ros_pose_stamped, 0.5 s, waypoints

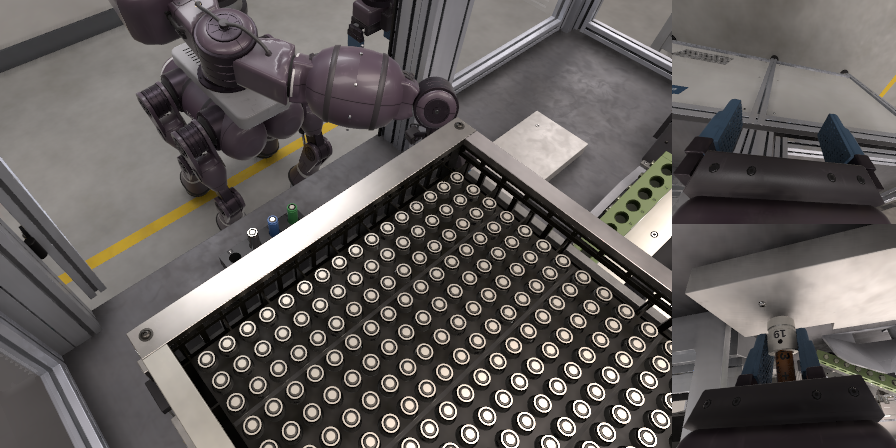R 899 -27 74, 51 1 -86, 0 100 1, 31. L 516 120 109, 0 0 -100, 0 100 0, 94. Camera 1160 -542 744, -43 37 -82, 64 77 2
right_pose: {position: {x: 0.8985, y: -0.0274, z: 0.0739}, orientation: {x: 0.000, y: 0.965, z: 0.006, w: 0.263}}
right_gripper: {position: 0.0309}
left_pose: {position: {x: 0.5164, y: 0.1199, z: 0.1092}, orientation: {x: 0.000, y: -1.000, z: 0.001, w: 0.001}}
left_gripper: {position: 0.0940}

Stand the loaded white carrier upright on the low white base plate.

right_pose: {position: {x: 0.8979, y: -0.0278, z: 0.0596}, orientation: {x: 0.000, y: 0.965, z: 0.006, w: 0.263}}
right_gripper: {position: 0.0000}
left_pose: {position: {x: 0.5164, y: 0.1199, z: 0.1089}, orientation: {x: 0.000, y: -1.000, z: 0.001, w: 0.001}}
